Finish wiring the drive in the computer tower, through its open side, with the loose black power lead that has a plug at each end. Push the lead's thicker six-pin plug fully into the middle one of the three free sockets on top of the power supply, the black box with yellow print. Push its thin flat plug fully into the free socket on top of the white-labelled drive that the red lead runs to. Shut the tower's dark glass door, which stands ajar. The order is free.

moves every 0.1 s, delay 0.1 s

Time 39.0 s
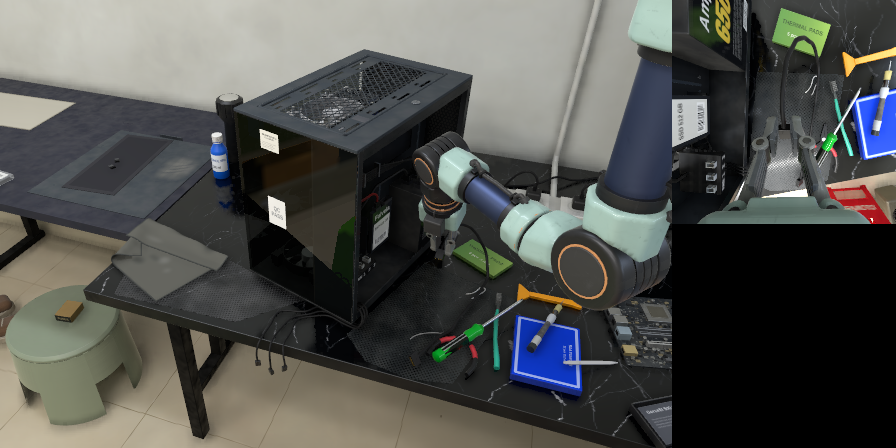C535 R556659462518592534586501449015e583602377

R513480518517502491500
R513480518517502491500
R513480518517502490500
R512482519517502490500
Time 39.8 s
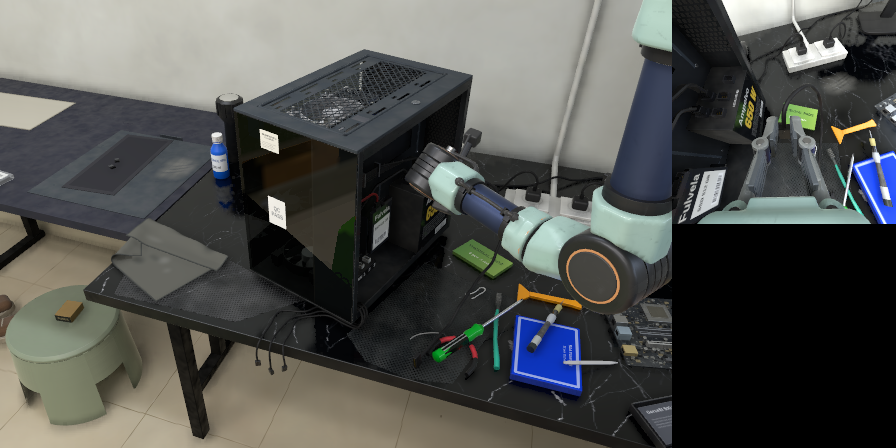C535 R566644479542559569584505446015e585601375

R512489523517502491500
R511490522515502492500
R510491520513502493500
R507494514510501495500
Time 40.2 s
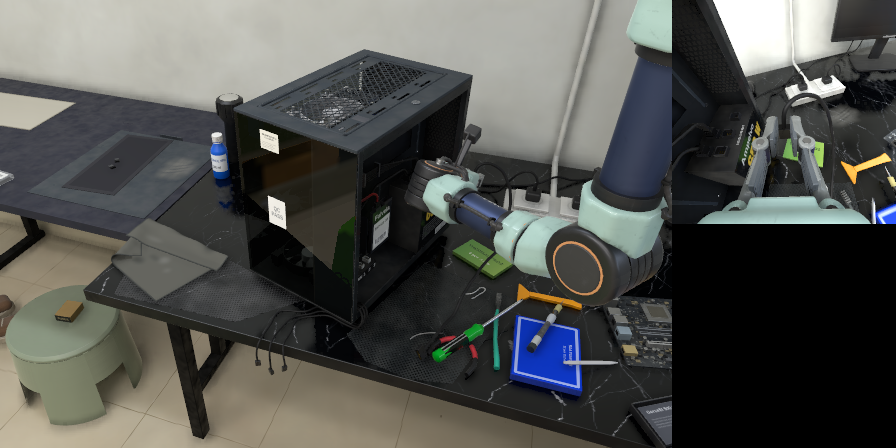C535 R571639488550536579583507445015e582602379

R504496508506500497500
R502498503503500498500
hold
hold
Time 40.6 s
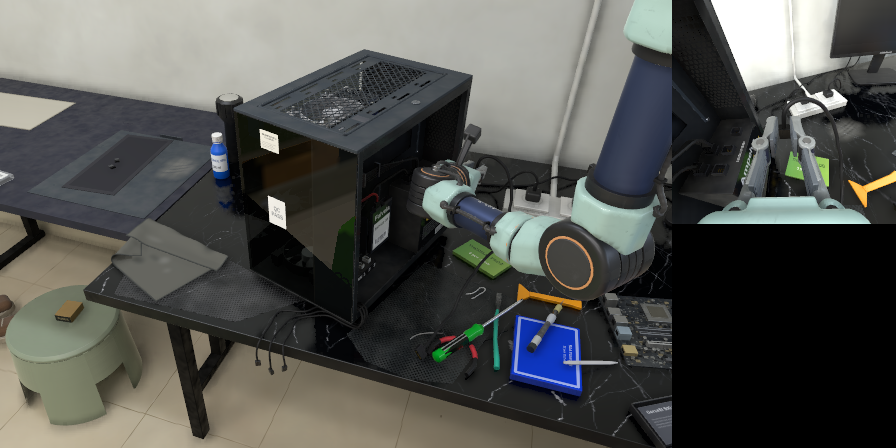C535 R573638492551527581583508445015e581602381

hold
hold
hold
hold
R498500502
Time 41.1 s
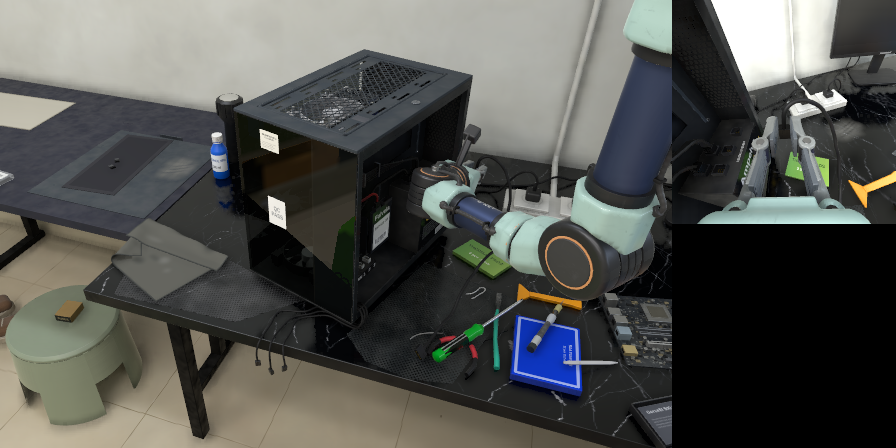C535 R573638492551527581583508445015e581602381

R494501505500501500500
R489502508
R485502511499501499500
R480502514498502499500
